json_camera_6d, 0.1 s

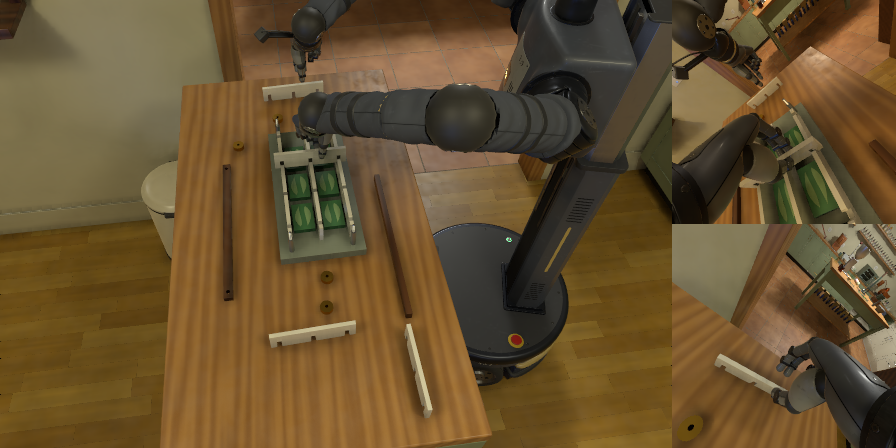R -88 -385 1378, 0 61 79, -13 -78 61, 24, tips 15 27 124, 23 67 125, 6 66 126, -10 40 66, -21 39 59. L -32 -162 1189, 0 61 79, 14 78 -61, 3, tips 15 -37 124, 23 -55 125, 6 -55 125, -10 -41 57, -22 -41 51. Base. Camera 930, 0 -61 -79
{"right": {"position": [-0.088, -0.385, 1.378], "rotation": [-0.991, 0.106, -0.084, -0.135, -0.783, 0.607], "gripper": 0.024, "thumb": [0.015, 0.027, 0.124], "index": [0.023, 0.067, 0.125], "middle": [0.006, 0.066, 0.126], "ring": [-0.010, 0.040, 0.066], "little": [-0.021, 0.039, 0.059]}, "left": {"position": [-0.032, -0.162, 1.189], "rotation": [0.990, -0.115, 0.087, 0.144, 0.780, -0.609], "gripper": 0.003, "thumb": [0.015, -0.037, 0.124], "index": [0.023, -0.055, 0.125], "middle": [0.006, -0.055, 0.125], "ring": [-0.010, -0.041, 0.057], "little": [-0.022, -0.041, 0.051]}, "base": [0.000, 0.000, 0.000]}

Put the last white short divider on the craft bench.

{"right": {"position": [-0.087, -0.386, 1.369], "rotation": [-0.986, 0.133, -0.105, -0.169, -0.779, 0.604], "gripper": 0.041, "thumb": [0.015, 0.017, 0.124], "index": [0.024, 0.077, 0.125], "middle": [0.006, 0.077, 0.126], "ring": [-0.010, 0.040, 0.066], "little": [-0.021, 0.039, 0.060]}, "left": {"position": [-0.031, -0.167, 1.184], "rotation": [0.990, -0.114, 0.088, 0.144, 0.780, -0.609], "gripper": 0.000, "thumb": [0.017, -0.059, 0.115], "index": [0.021, -0.043, 0.121], "middle": [0.005, -0.045, 0.120], "ring": [-0.010, -0.042, 0.056], "little": [-0.021, -0.041, 0.051]}, "base": [0.000, 0.000, 0.000]}
